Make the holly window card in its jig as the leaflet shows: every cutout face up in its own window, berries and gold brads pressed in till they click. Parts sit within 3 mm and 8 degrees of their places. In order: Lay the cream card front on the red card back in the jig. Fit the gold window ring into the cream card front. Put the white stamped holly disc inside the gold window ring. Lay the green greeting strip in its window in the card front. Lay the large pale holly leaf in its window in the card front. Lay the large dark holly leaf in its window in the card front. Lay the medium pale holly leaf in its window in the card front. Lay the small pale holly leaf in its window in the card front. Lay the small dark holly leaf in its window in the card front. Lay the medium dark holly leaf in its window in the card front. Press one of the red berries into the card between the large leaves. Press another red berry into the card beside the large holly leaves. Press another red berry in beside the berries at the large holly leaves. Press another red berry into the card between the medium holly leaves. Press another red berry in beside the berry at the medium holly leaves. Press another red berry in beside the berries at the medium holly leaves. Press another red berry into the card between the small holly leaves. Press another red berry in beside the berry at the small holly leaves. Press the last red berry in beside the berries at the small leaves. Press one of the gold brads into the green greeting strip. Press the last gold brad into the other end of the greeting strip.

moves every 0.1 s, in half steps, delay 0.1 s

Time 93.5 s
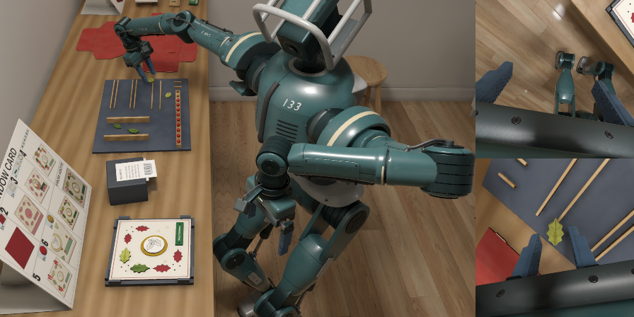C541 R430765675534594502447521418038e470690634 L526710432500600499447501585110e598644413

R504510501
R503506499
hold
hold
hold
R503502499500500500494
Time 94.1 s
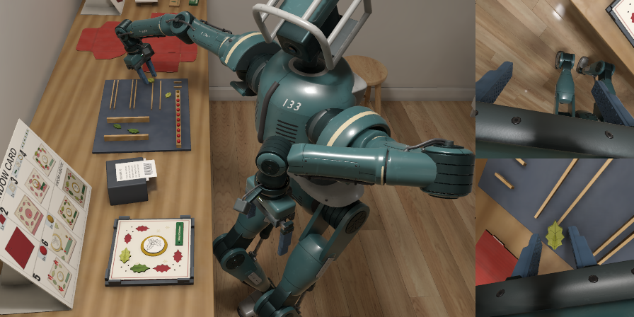C541 R430767675534594502447521418038e470690634 L526710432500600499447501585110e598644413

R503504499
R503504499
hold
hold
hold
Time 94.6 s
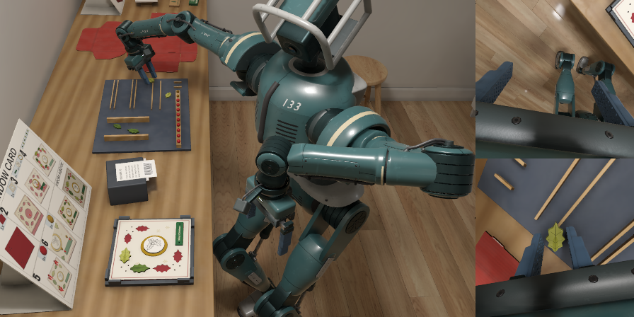C541 R431768675534594502447521418032e471690634 L526710432500600499447501585110e598644413

hold
hold
R500500500500500500468
hold
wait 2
R498496499
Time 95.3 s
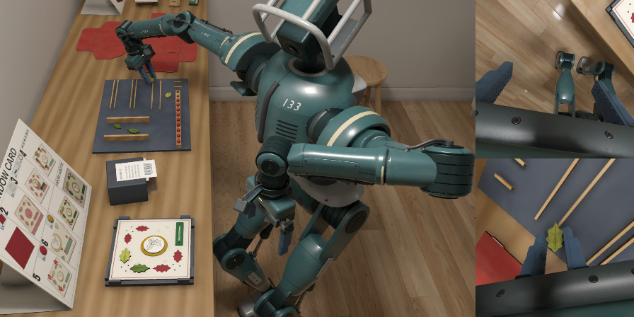C541 R431768675534594502447521418023e471690634 L526710432500600499447501585110e598644413

R496488499
R495468494500498500500
R494442484497492501500
R501430464493482500500
R508434440487472501500e567488541
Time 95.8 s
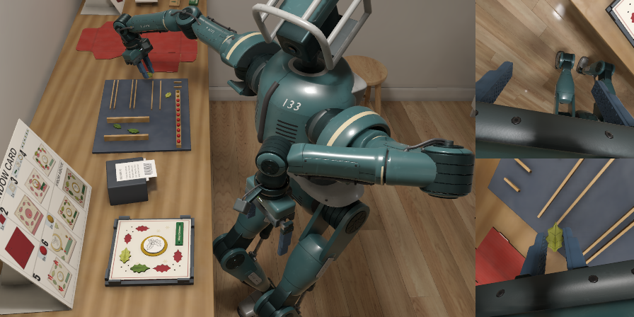C541 R430759672534594503451520415023e474687637 L526710432500600499447501585110e598644413

R514446420486462503500e569500538 Le500504500
R518464396482448502500e564502530
R522482377479438502500e549502521
R525496362476432503500e536502515
R524500352476428503500e522502508
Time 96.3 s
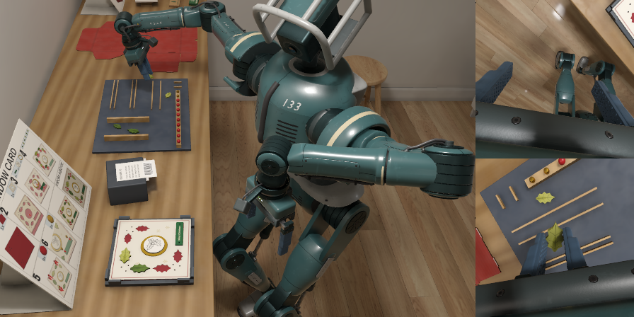C541 R433748647530595504492506401023e491686646 L526710432500600499447501585110e598644413

R527500348476426503500e506502502
R527500348476426503500e492502497
R527502351476424503500e477502491
R526502350479424502500e460500484
R527502348479424502500
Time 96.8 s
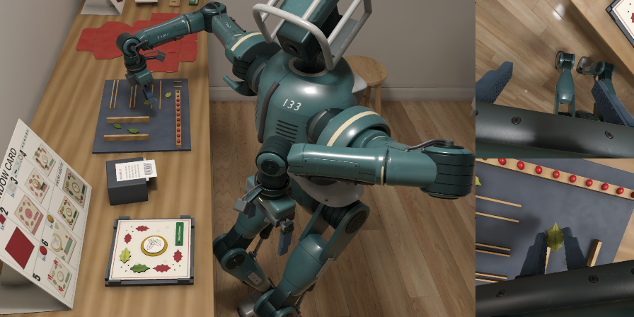C541 R440748608524597503557489419023e492687646 L526710432500600499447501585110e598644413

R527502348481424504500
R528502350482424502500
R527500348483424503500
R526500350483424503500
R528502350483422503500e400494409
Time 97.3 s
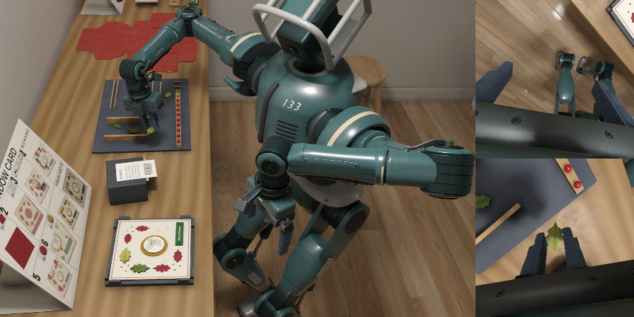C541 R446748568518598503596484477023e472685636 L526710432500600499447501585110e598644413

R527502351486422503500e404492393
R526502350488422504500e411494376
R526502353488424504500e425494366
R527502351488424504500
R526500350489422505500
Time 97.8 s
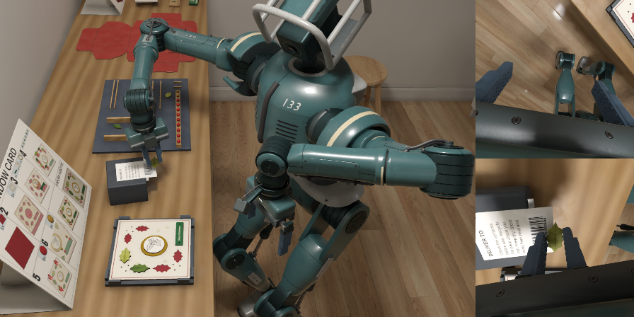C541 R453748529512599502588488547023e448684606 L526710432500600499447501585110e598644413

R524502349492422504500
R524502352492422504500
R526502350492422504500e502502349
R527502351494424505500e518500350
R526504350494422505500e533500353
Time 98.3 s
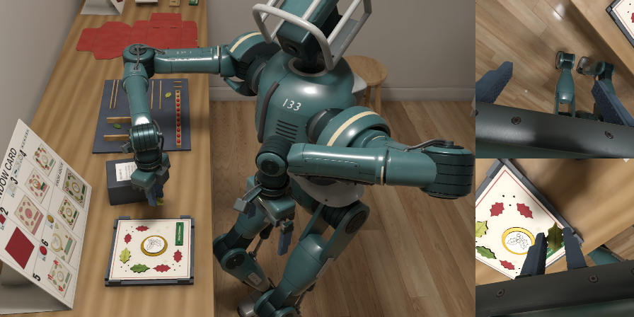C541 R460748489506600502536496593023e442684566 L526709432500600499447501585110e598644413

R525514357495426504500
R523526368497430505500
R519542394498444503500
R513554421498458503500
R507556454499476502500
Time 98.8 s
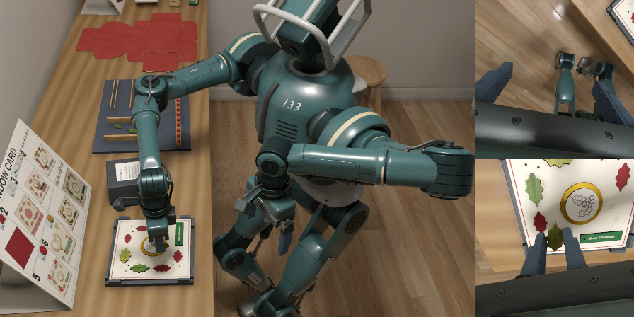C541 R465754456502600502477498597023e454687531 L526710432500600499447501585110e598644413

R503552478499488502500
R500542493
R500530500
R500518500
R500508500
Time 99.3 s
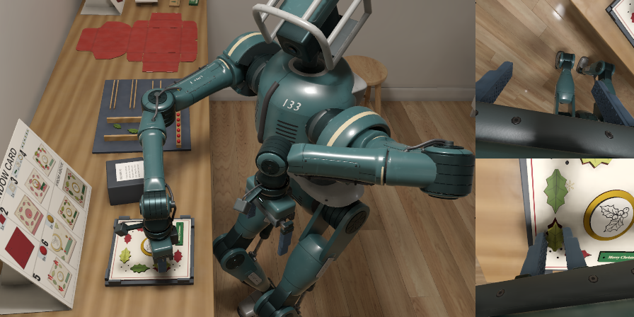C541 R466765452500600501469499595023e459694524 L526710432500600499447501585110e598644413

hold
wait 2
R500502500
R500504500
R500508500
R500508500
